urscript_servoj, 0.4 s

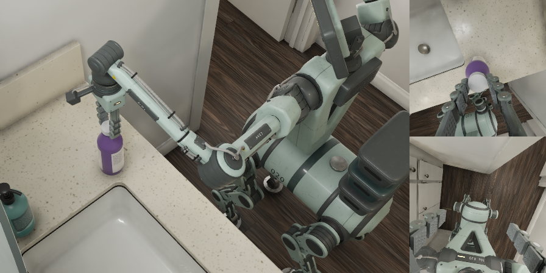R joints 136 11 -82 73 -48 115 -104, 405 25 1160, 0 0 -100, 0 -100 0, 116. L joints 36 110 -11 82 104 -116 -110, 316 627 1021, 2 1 -100, 99 -13 2, 36. Torso joints 237. Camera -318 1062 2100, 35 -45 -82, -69 -71 10
servoj([2.3768, 0.1863, -1.4326, 1.2727, -0.8296, 2.0099, -1.8238]) # right
rq_move(0) # right
servoj([0.6307, 1.9259, -0.1985, 1.4393, 1.8218, -2.0286, -1.9143]) # left
rq_move(175) # left
set_torso([0.237])

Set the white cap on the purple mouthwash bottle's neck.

servoj([2.3773, 0.1727, -1.4348, 1.2555, -0.8318, 2.0147, -1.8283]) # right
servoj([0.6562, 1.9049, -0.2490, 1.4511, 1.8049, -2.0196, -1.9554]) # left
rq_move(254) # left
set_torso([0.235])
